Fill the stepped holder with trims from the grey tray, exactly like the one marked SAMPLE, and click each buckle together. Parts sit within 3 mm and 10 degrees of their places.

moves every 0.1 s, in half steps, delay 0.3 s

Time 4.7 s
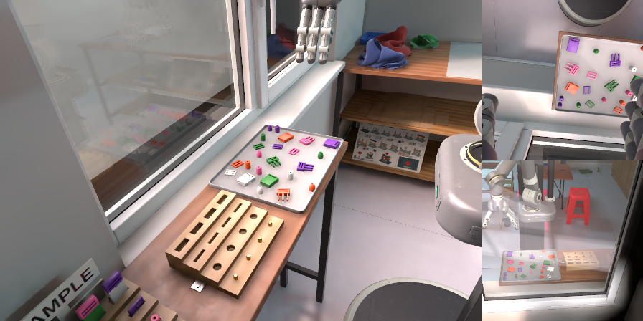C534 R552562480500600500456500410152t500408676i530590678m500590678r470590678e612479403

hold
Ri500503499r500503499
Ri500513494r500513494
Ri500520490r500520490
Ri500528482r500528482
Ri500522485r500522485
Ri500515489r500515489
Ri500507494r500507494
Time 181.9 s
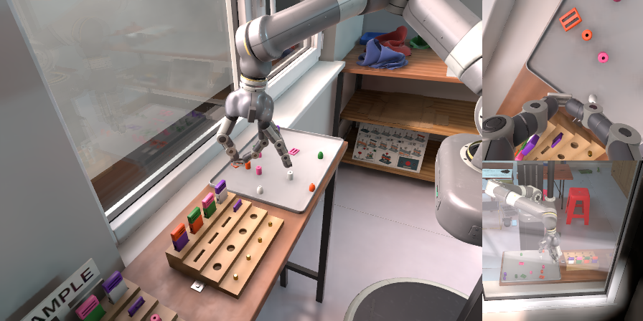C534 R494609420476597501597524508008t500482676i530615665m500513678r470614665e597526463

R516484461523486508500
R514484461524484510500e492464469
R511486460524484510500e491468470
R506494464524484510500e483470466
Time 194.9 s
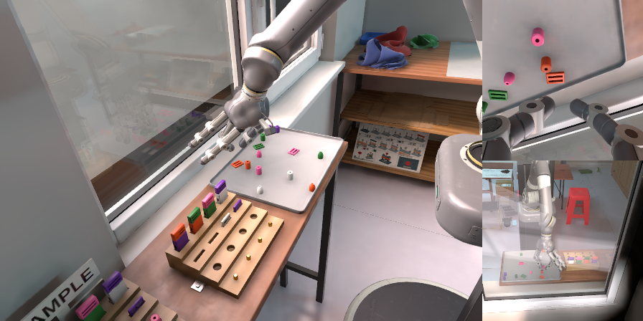C534 R489617446472592529419494442017t500479676i530624657m500519678r470625657e577490394

R501516502
hold
hold
hold
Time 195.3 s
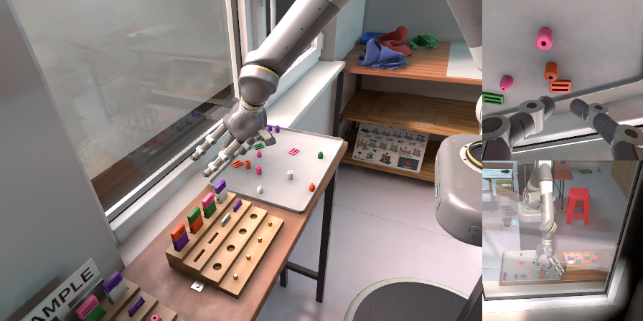C534 R489624446473591530420496440017t500479676i530624657m500519678r470625657e572493394

R500506500500498500500t500501500m500499500
R500510500
R500512500
R500512500
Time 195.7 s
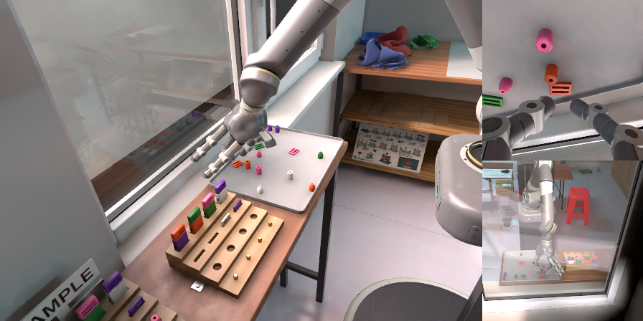C534 R489625446473591530420496440017t500479676i530624657m500519678r470625657e572493394

R500512500
R500512500
R500512500
R500510500
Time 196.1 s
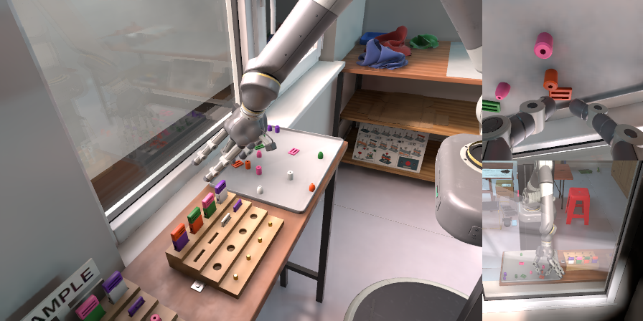C534 R489628446473591530420496440016t500479676i530624657m500518678r470625657e570494394

R500506500
R500504500
hold
hold
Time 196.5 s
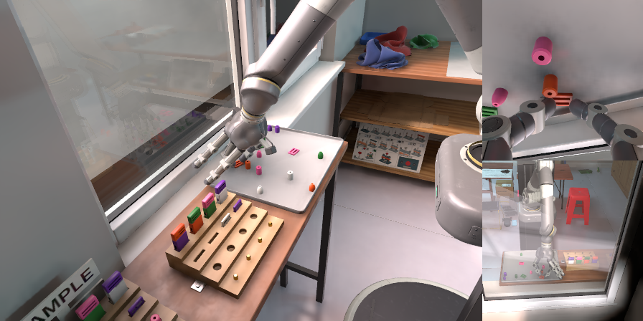C534 R489630446473591530420496440016t500480676i530624657m500518678r470625657e569495394

Rt500504500m500497500
Rt500505500m500496500
Rt500505500m500496500
Rt500505500m500501500
Rt500505500m500501500
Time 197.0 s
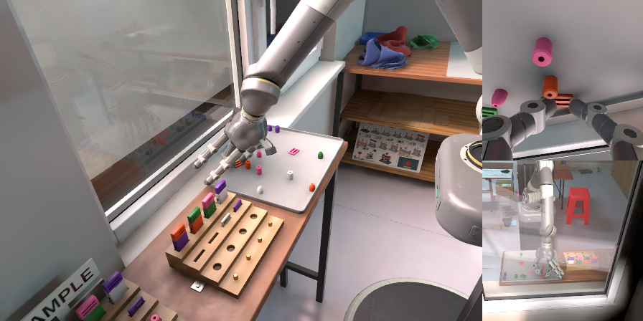C534 R489630446473591530420496440011t500482676i530624657m500517678r470625657e568495394

Rt500502500
Rt500501499i500499501m500495498r500498502
Ri500497502r500496503
Ri500496503r500496504
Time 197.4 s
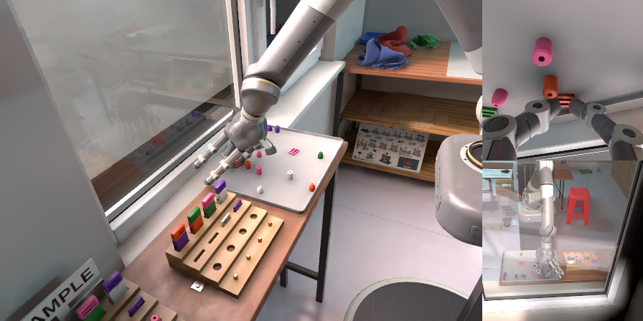C534 R489630446473591530420496440009t500486676i530624657m500518678r470625657e568495394

R500498500i500497503m500495499r500496503
R502488499i500494505r500495504
R502474499
R502456499498502501500i500497503r500496503
R501446494497504502500
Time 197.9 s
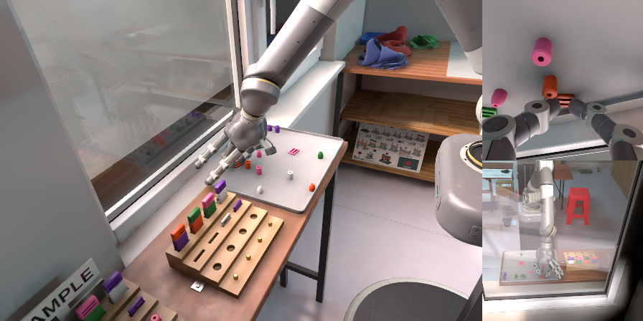C534 R489629446473591530420496440009t500485676i530621660m500517678r470620661e569494394

R503454483493512507500
R506470471488520511500
R506482464485522513500i500501499r500499501
R506486464485522513500
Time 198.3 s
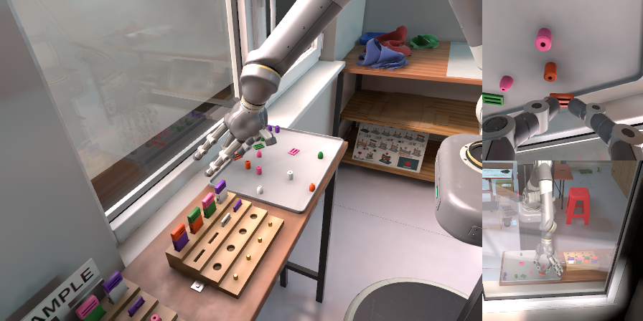C534 R489620445472591529419493442009t500484676i530617664m500517678r470616664e576490393

R507484465485522513500
R510486466483522514500i500499501
R510486466483522514500
R507486465485522513500
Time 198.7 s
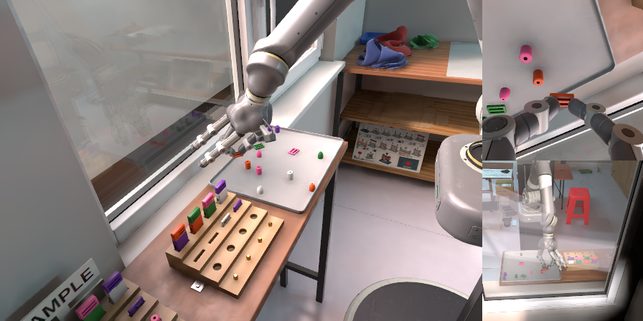C534 R491615437467591524412479458009t500484676i530617663m500517678r470615665e582486391

R506488464485522513500i500501499
R506488464485522513500
R508488467484522512500
R508488467485520513500
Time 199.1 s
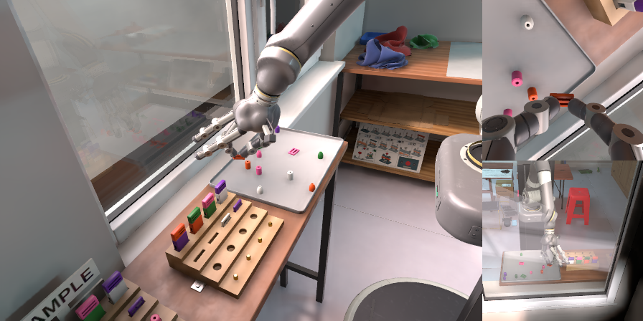C534 R492612429460590520409465477009t500484676i530617664m500517678r470615665e589483389

R509488464485522513500
R509488461483522514500
R509488461483522514500
R509488464485522513500
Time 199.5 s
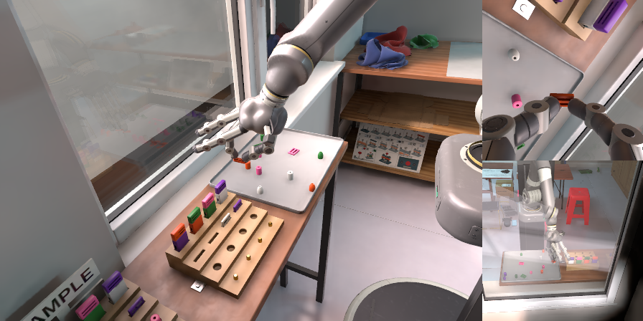C534 R494610421454587517411454498009t500484676i530615665m500517678r470615665e594481386

R508488463485522513500
R507490465487520512500
R506492471488518511500
R504492475490516510500
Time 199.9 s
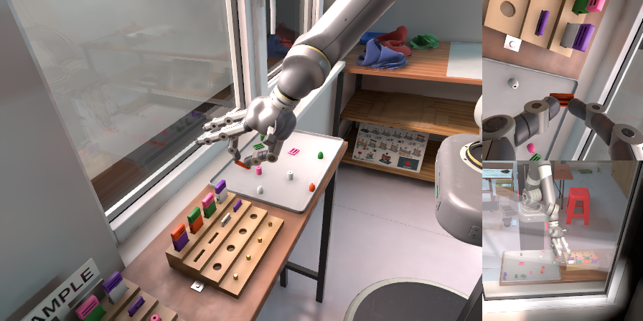C534 R495607413448584515418445519009t500484676i530615665m500517678r470615665e600479383

R504492478490514510500
R503492480491512509500
R504494482493512507500
R504494482493510505500
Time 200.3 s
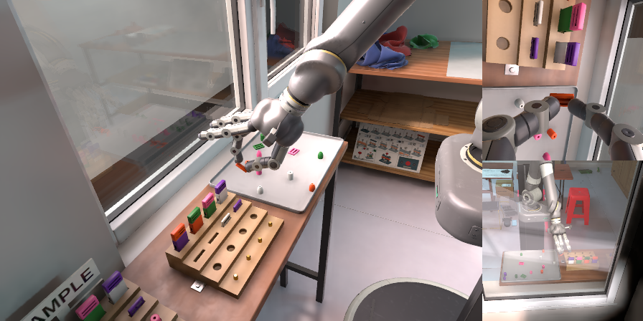C534 R496605406443580515427441535009t500484676i530615665m500517678r470615665e604478379

R504494482493510505500
R503496480491514509500
R502498472489518513500
R498500470488522514500
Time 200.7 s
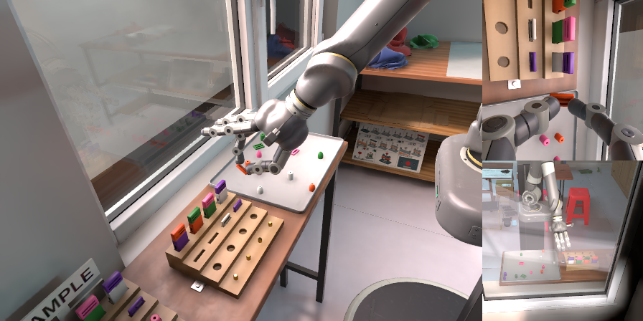C534 R497603402440578516434440545009t500484676i530615665m500517678r470615665e606478375

R493506473485522513500
R489510478485522513500
R486508478485522513500
R489508474486522515500
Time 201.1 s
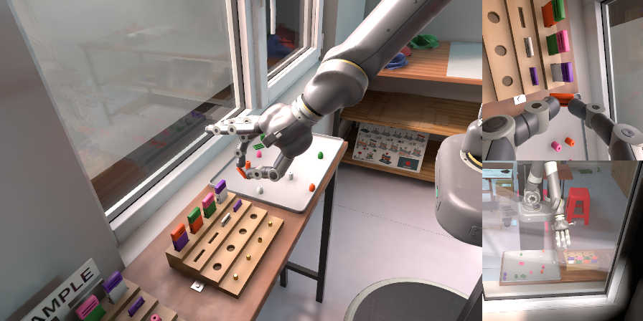C534 R497603396435574518447439559009t500484676i530615665m500517678r470615665e606479367

R489508474486522515500
R488508477485522513500
R487508475483522514500
R487510475484520516500e483514470
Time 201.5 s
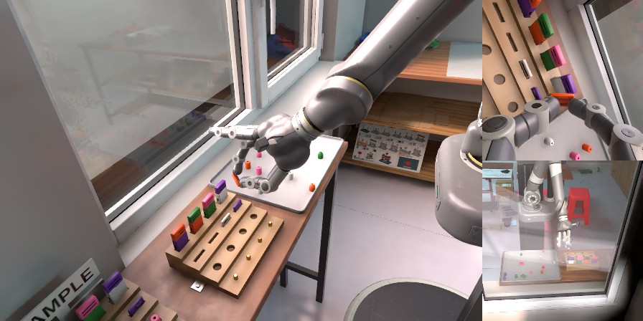C534 R494605391431569522466442574009t500484676i530615665m500517678r470615665e603482359

R487510475486520515500e483516466
R487510475485522513500e485518459
R490510475485522513500e489520457
R488510477486522515500e492522454
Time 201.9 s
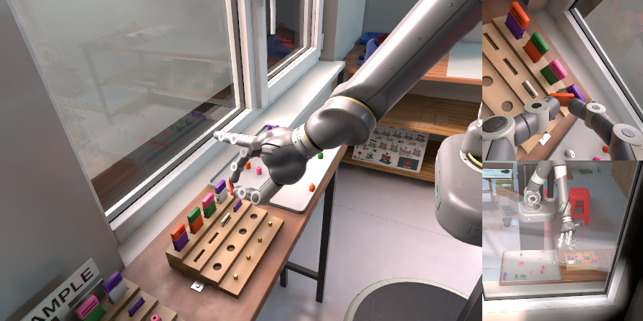C534 R491607386427564526485449585009t500484676i530615665m500517678r470615665e600485351

R488508477486522515500e493524453
R487506475485522513500e497526451
R487508475485522513500e498528450
R487508475486522515500e499532447
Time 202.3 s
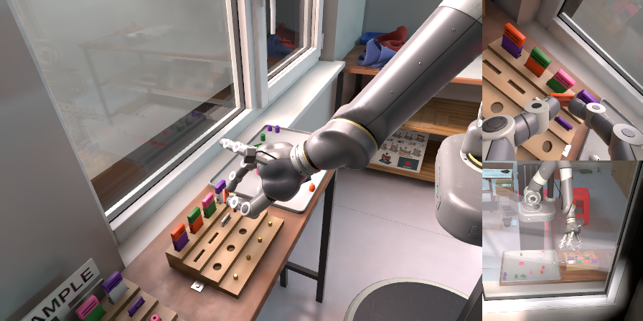C534 R488609381426559531506459591009t500484676i530615665m500517678r470615665e597490341

R487510475486522515500e502536444
R487510475485522513500e503538446
R486508478487522512500e502534454
R485508476488522514500e495526469
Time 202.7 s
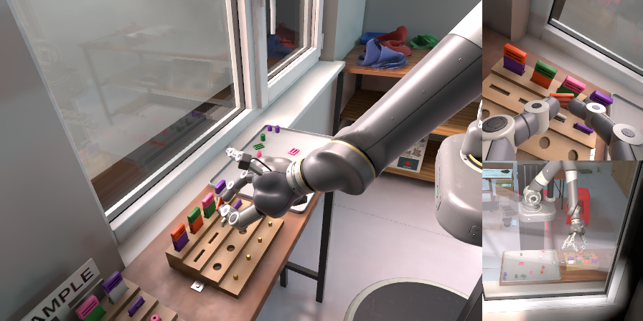C534 R485610375426555538526472592009t500484676i530615665m500517678r470615665e597497329

R487510475486522515500e490520483
R489518478487518512500e483516490
R493528483490514507500e478520486
R495532489493508505500
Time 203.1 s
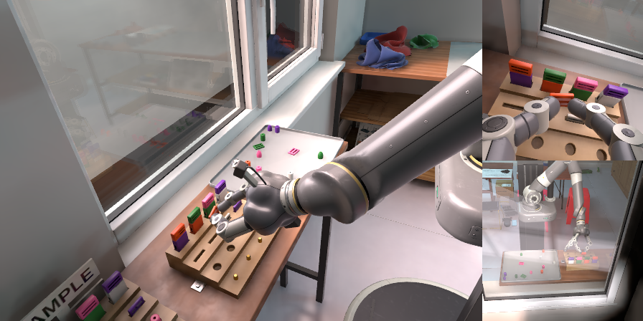C534 R482613370427552545544485589009t500484676i530615665m500517678r470615665e596503322

R498530497
R500520500500500500500
hold
R500500500
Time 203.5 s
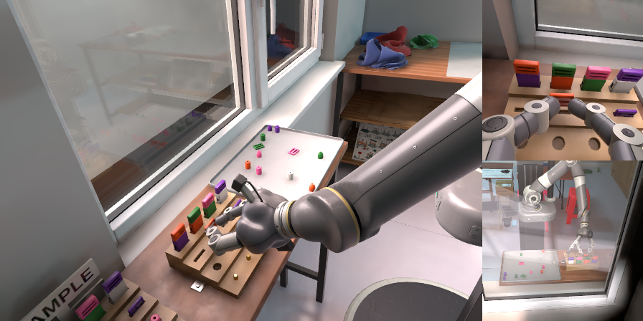C534 R480619367428551548553494585009t500484676i530615665m500517678r470615665e592509318

hold
hold
R501500502
R502502503500498503500
R504502502499498506500
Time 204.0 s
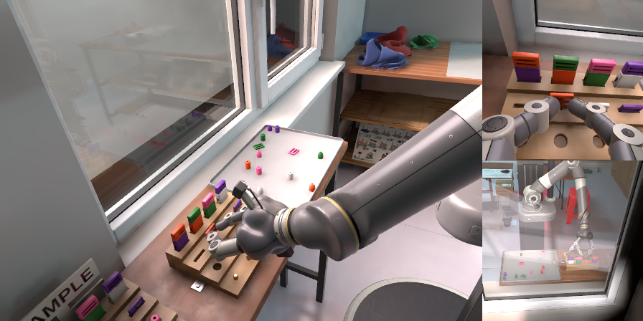C534 R480620367429551548553494585009t500484676i530615665m500517678r470615665e591509318

R503502500500498503500
R500502500
hold
R500502500
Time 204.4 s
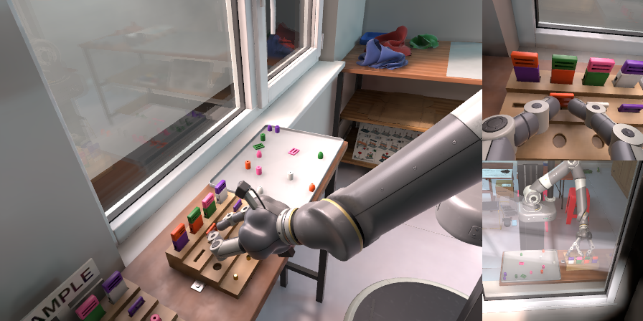C534 R481621367427549547552495585009t500484676i530615665m500517678r470615665e592510317

hold
hold
hold
hold
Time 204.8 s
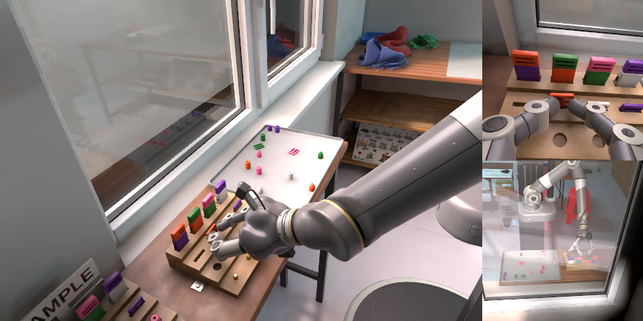C534 R481621367427549547552495586009t500484676i530615665m500517678r470615665e591510317

R501502502
R501504502
R500504500
R500504500
R500504500
R500504500
hold
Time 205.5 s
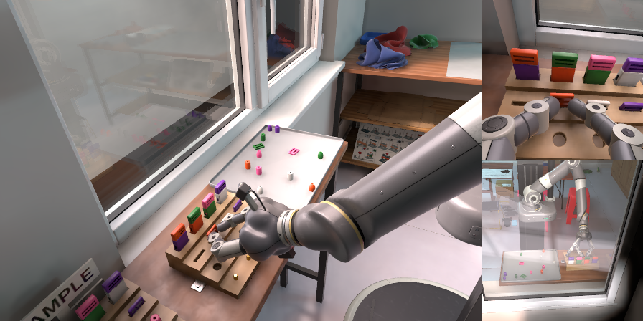C534 R481622367427549547552495585009t500484676i530615665m500517678r470615665e591511316

R501500502
R501500502
hold
hold
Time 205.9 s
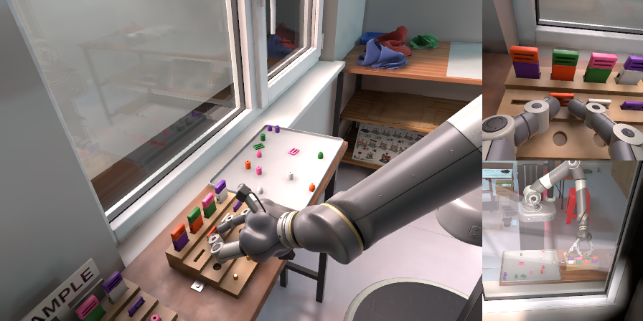C534 R481623367427549547552495586009t500484676i530615665m500517678r470615665e591511316

Ri500505496
Rt500500499m500498499r500503498
Rt500497500i500508493m500501499r500507494
Rt500495500i500505496m500502500r500509492
Rt500495500i500505496m500503500
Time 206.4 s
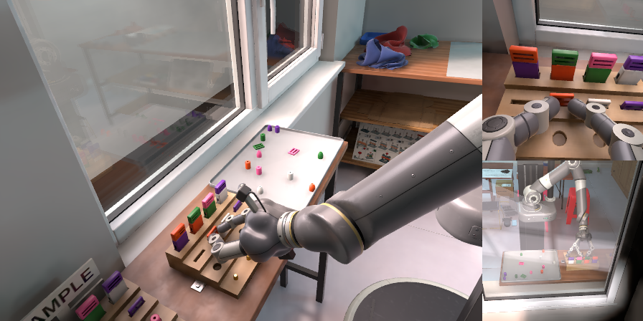C534 R481623367427549547552495586009t500484676i530618663m500516678r470615665e591511316

Ri500505496
Rt500498500
hold
R503496498
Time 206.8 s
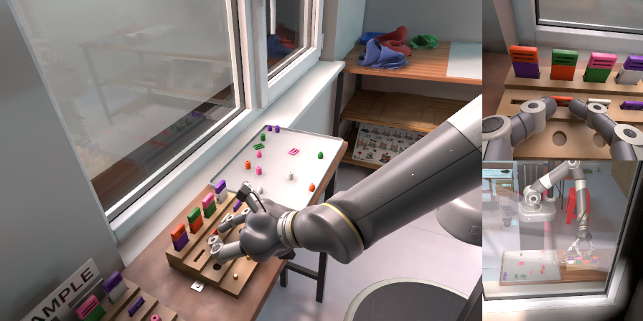C534 R481623367427549547552495586016t500480676i530623659m500519678r470624657e591511316

R505488497
R508482497
R508478497
R506476498
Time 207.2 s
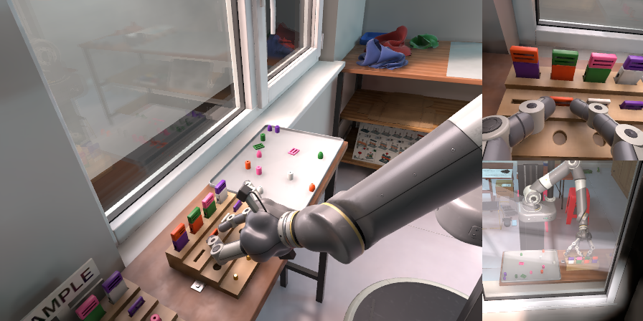C534 R481622367427549547552495586017t500479676i530625657m500519678r470624657e592510317

R503486500
R500496500
hold
hold
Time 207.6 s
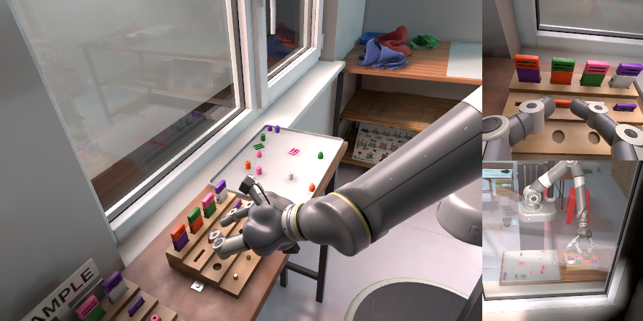C534 R483617366427550547552495586017t500479676i530625657m500519678r470624657e594507319

R501484504502498499500
R503470510503496498500
R507474524507488493500
R508486536512482486500
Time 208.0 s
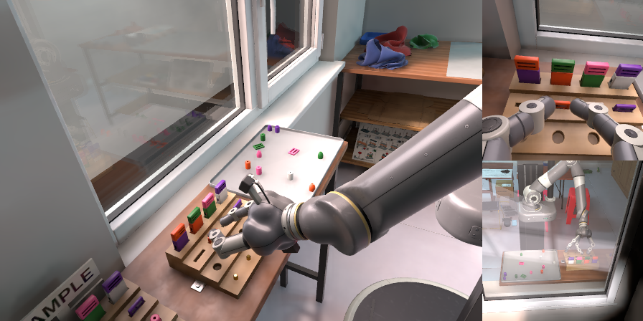C534 R483615367427550547551494586017t500479676i530625657m500519678r470624657e595506320

R509494543513478483500
R511496546514476482500
R514494547514476482500
R514492544514478482500
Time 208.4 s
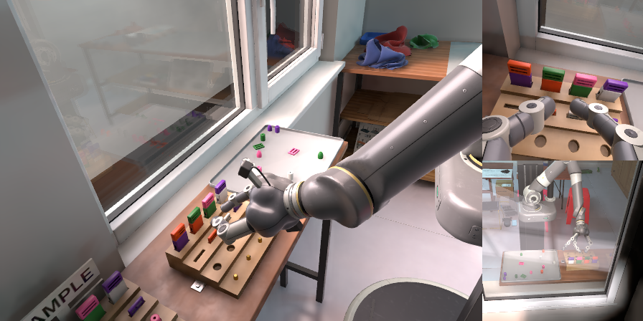C534 R484612373426553542539483591017t500479676i530625657m500519678r470624657e595498329

R513492542516476484500
R513492545514476485500
R512492548513478483500
R511494546514478482500
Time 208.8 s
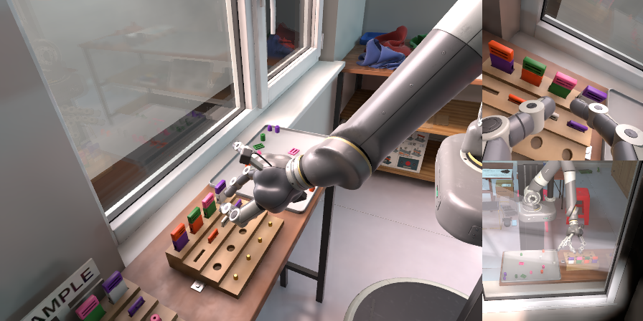C534 R487611383426558534518468593017t500479676i530625657m500519678r470624657e594490343

R511494546514476482500
R511494546514476482500
R510494545514478482500
R509494543514478482500
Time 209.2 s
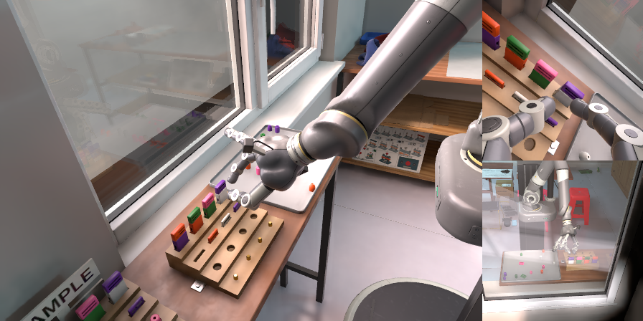C534 R490610393429564528496457590017t500479676i530625657m500519678r470624657e594485357

R509494543514476482500
R511494546514476482500
R513494545514478482500
R510494542513478483500
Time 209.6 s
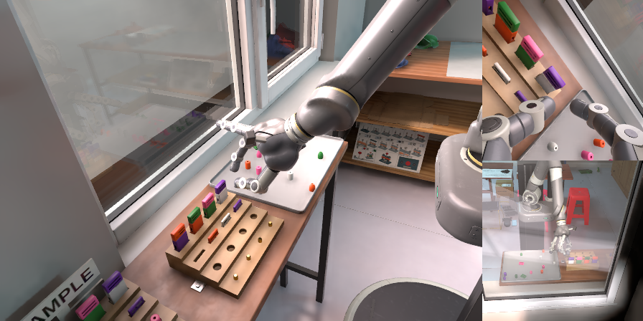C534 R492609403433571523474449582017t500479676i530625657m500519678r470624657e596482368

R508494536511480485500
R509494533509484489500
R507496527509488491500
R506498525509488491500
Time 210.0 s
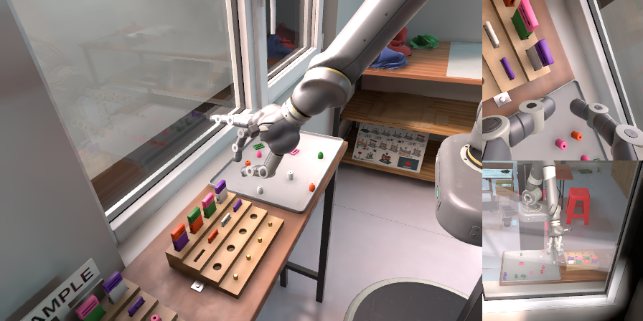C534 R495608412439577520454445570017t500479676i530625657m500519678r470624657e598480378

R504502522507488490500
R505502524507490490500
R504502522507488493500
R504502522509486491500
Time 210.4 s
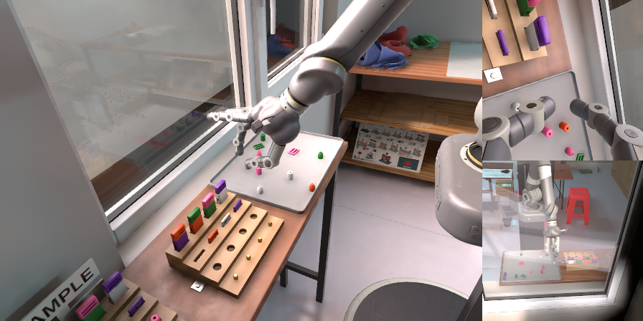C534 R497607419443580519442445560017t500479676i530625657m500519678r470624657e600479384

R505504531509484489500
R505504531511484487500
R506504540513480483500
R509506543513478483500
